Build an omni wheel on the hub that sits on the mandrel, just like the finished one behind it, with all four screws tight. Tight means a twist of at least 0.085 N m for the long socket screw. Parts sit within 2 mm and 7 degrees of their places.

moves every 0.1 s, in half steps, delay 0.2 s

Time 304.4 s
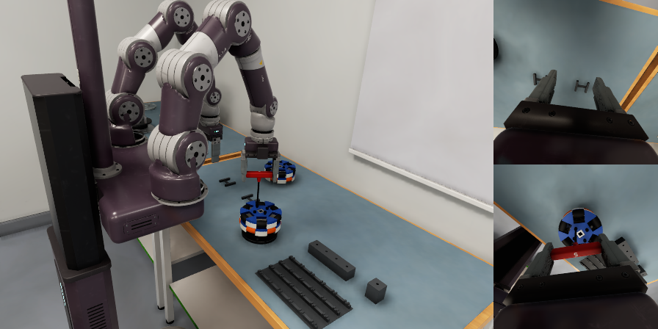C524 R515624493500600500599500488083e490511460 L472631549500600500443500582070e448511532

hold
hold
R499496498502494499500
R499490498502488499500
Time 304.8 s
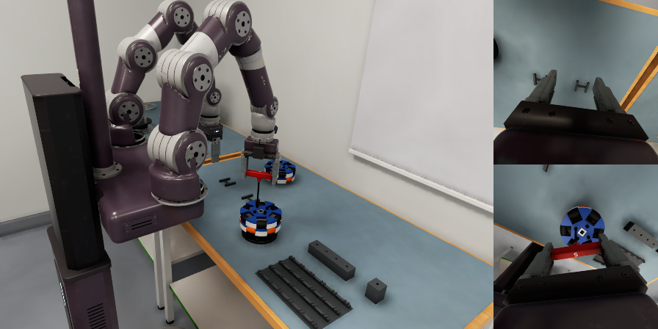C524 R515624493500600500597500476083e490511460 L472631549500600500443500582070e448511532

R499486498500484500500
R497484499500474500500
R497490499500438500500
R497496499500402500500
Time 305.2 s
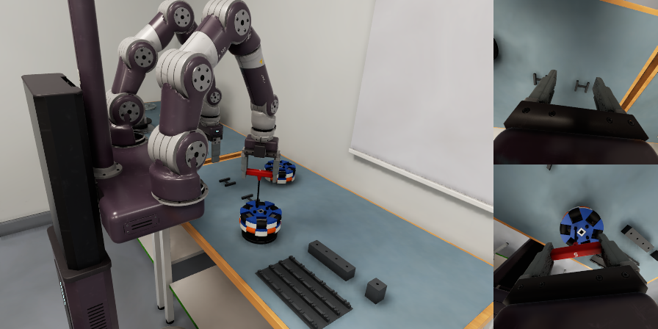C524 R515622492500600500599500489083e489510459 L472631548500600500443500582070e448511532

R497498499500386500500
R499498498500382500500
R498498497501382502500
R496500498501382502500
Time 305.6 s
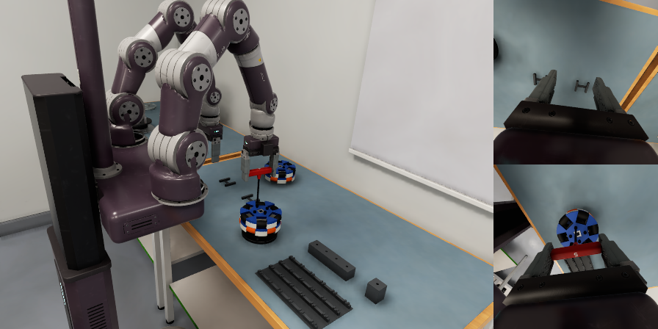C524 R515621493500600500578500563083e488510459 L472631549500600500443500582070e448511532

R498500497501380502500
R498498497500380500500
R498498497502382499500
R499498498500380500500
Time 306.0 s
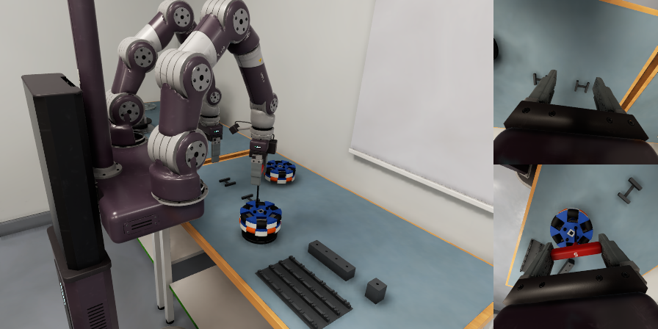C524 R515622492500600500500500600083e488510459 L472631548500600500443500582070e448511532

R499498498500380500500
R499498498500380500500
R501498497500382500500
R501498497500380500500
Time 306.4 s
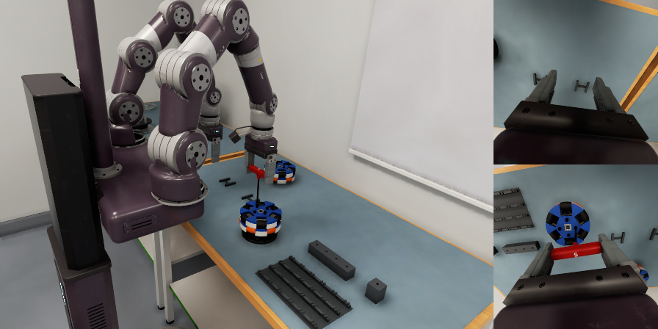C524 R515622492500600500422500563083e488509458 L472631549500600500443500582070e448511532

R499498498500380500500
R499498498500380500500
R501498497501380502500
R501498497501380502500
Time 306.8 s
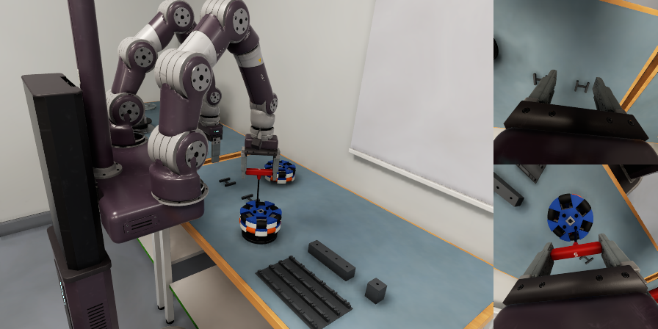C524 R515622492500600500402500479083e488509458 L472631548500600500443500582070e448511532

R499498498502382499500
R500498500502380499500
R500498500500380500500
R500500500500380500500
